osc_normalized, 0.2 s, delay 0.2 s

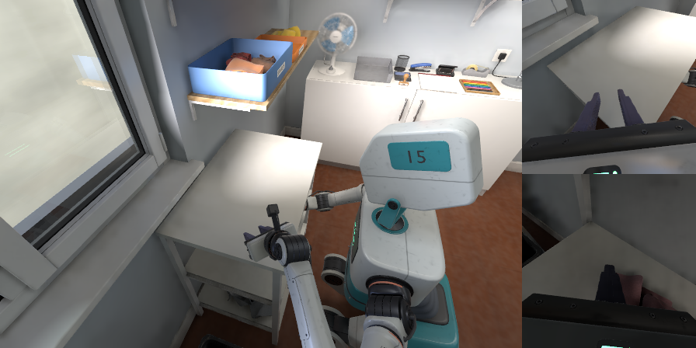R 673 -26 505, 61 38 -70, 52 -85 0, 0. L 447 145 885, 55 -49 -67, -66 -75 1, 40. Base. Camera 254 578 1545, 27 -70 -66, -94 -34 -2

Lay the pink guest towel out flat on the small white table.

[0.027, -0.043, -0.061, 0.000, 0.012, -0.001, 1.00, 0.000, 0.000, 0.000, 0.000, 0.000, 0.000, 0.37, 0.000, 0.000, 0.000]
